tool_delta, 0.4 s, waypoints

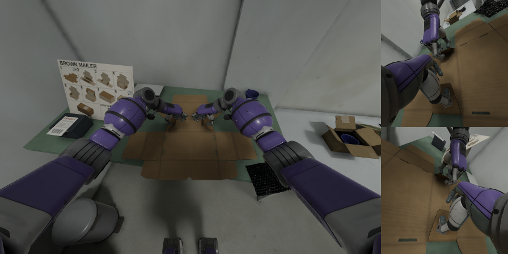R 62 509 444, -6 100 3, -94 -6 35, 25, tips 17 19 107, 16 74 108, 6 43 75, -10 40 66. L -70 507 443, 7 100 2, -94 7 -34, 25, tips 17 -19 107, 17 -74 107, 6 -44 75, -10 -40 66. Base. Head 0 51. Camera 1370, 0 77 63, 100 0 0

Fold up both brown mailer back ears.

R503507531500500500499t500500499i499500500m500500500r500500500 L503493532500500500501t499500500i500500500m500500500r500500500 B500500500
